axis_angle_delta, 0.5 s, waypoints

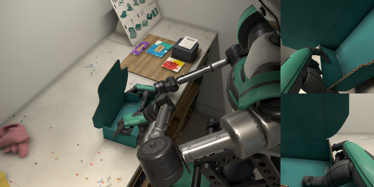R 487 -121 8, 40 70 -59, 90 -16 42, 56, tips 49 1 121, 22 101 126, 7 44 74, -10 40 66, -20 40 58. L 431 97 58, 13 36 -92, -99 2 -13, 50, tips 15 2 124, 27 -84 123, 11 -42 68, -10 -41 65, -28 -95 107. Base. Camera 230 690 906, 18 -69 -70, -96 -28 2

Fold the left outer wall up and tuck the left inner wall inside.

right position: -0.1 -0.1 -1.4; rotation: -0.97 -0.19 0.18 1.0; gripper: 5.9; thumb: -1.5 -0.5 0.3; index: 0.1 -0.5 0.1; ring: 0.0 0.0 0.0; little: -0.1 0.0 0.1
left position: 0.1 0.4 -1.6; rotation: -0.63 0.03 0.78 1.0; gripper: 5.0; thumb: 0.0 0.0 0.0; index: -0.2 -0.1 0.0; middle: 0.0 0.0 0.0; little: 0.0 0.1 0.0
base: 0.0 0.0 0.0
